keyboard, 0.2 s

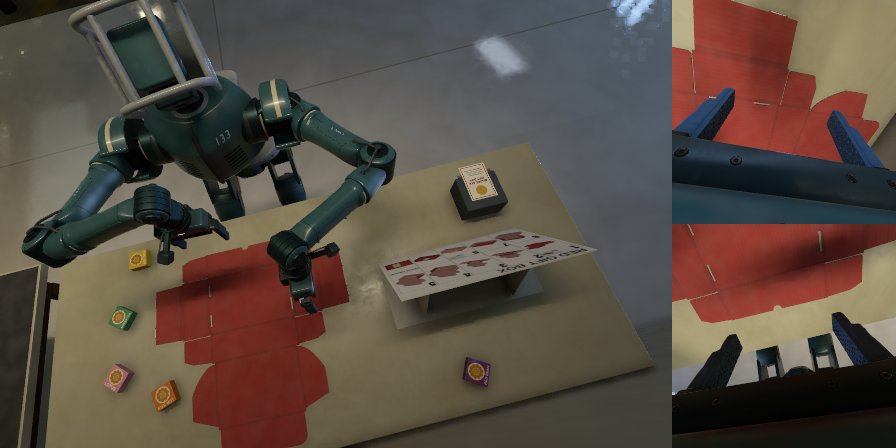R -402 738 262, 0 100 0, -98 0 -19, 100. L -144 800 149, 4 98 -17, 21 -18 -96, 103. Base. Camera 962, -9 93 37, 100 10 0

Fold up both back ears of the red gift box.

R> a21 f11 s30 k1 e14 l2 x36 L> f9 s7 i1 q8 j1 x33
